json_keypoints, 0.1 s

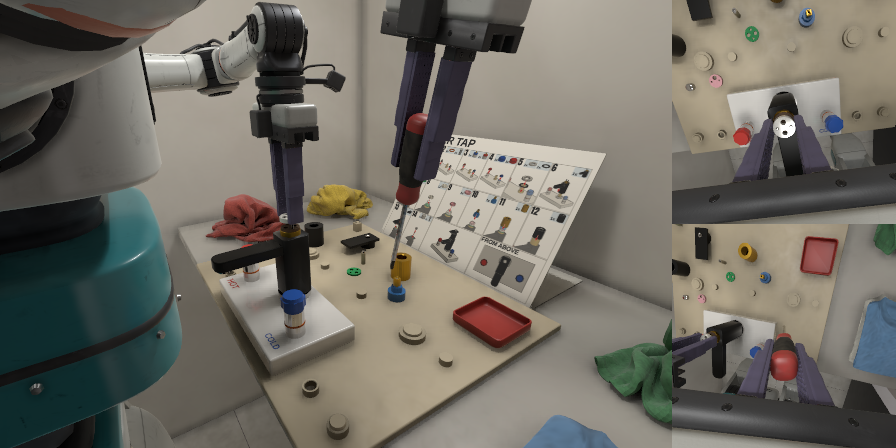R 395 -112 303, 0 21 -98, 0 -98 -21, 29. L 334 99 195, 0 0 -100, 0 -100 0, 30. Base. Camera 117 -397 382, 49 79 -36, 85 -53 -2
{"right": {"points": [395.6, -136.9, 419.8, 395.2, -87.8, 307.7, 395.3, -135.3, 297.4]}, "left": {"points": [333.3, 98.3, 314.7, 333.6, 73.8, 194.6, 333.6, 123.5, 194.8]}, "base": [0.0, 0.0, 0.000]}

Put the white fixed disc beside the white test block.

{"right": {"points": [395.5, -137.0, 420.1, 395.2, -101.6, 305.0, 395.2, -121.5, 300.7]}, "left": {"points": [333.2, 98.9, 318.8, 333.4, 89.2, 198.8, 333.4, 109.2, 198.9]}, "base": [-0.2, 0.0, 0.000]}
